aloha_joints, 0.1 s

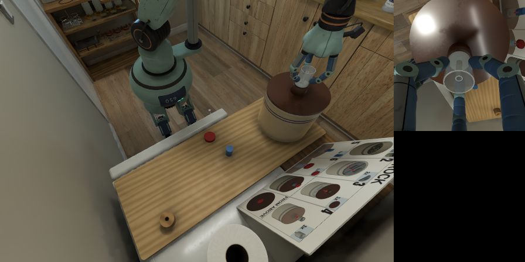R joints -34 28 70 -4 75 79, 475 311 256, 0 0 -100, 71 -71 0, 32, tips 0 -24 146, 21 12 146, -20 12 146. Torso joints 278. Base. Camera 732 -158 647, -52 20 -83, 46 88 -8
[-0.588, 0.492, 1.228, -0.073, 1.308, 1.387, 0.22, 0.000, -0.024, 0.146, 0.021, 0.012, 0.146, -0.020, 0.012, 0.146, 0.278, 0.000, 0.000, 0.000]

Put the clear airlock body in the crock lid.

[-0.588, 0.495, 1.237, -0.073, 1.297, 1.387, 0.12, 0.000, -0.006, 0.137, -0.003, -0.002, 0.133, 0.004, 0.000, 0.133, 0.278, 0.000, 0.000, 0.000]
